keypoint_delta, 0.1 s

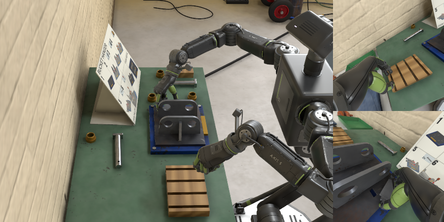R 44 1176 1547, 20 93 -30, -84 1 -54, 50, tips 16 3 124, 15 91 125, 7 45 63, -10 42 56, -22 41 51. L 172 1038 1045, 1 98 18, 100 -2 5, 22, tips 15 -28 124, 24 -65 125, 6 -65 125, -10 -40 66, -22 -39 59. Base. Camera 2072, 2 61 79, 100 -3 0

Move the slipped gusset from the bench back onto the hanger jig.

R495502500490500500520500509t500514500i500487500m500500500r500500500l500500500 L500500500504500501495500500t500500500i500499500m500499500r500500500l500500499 B500500500
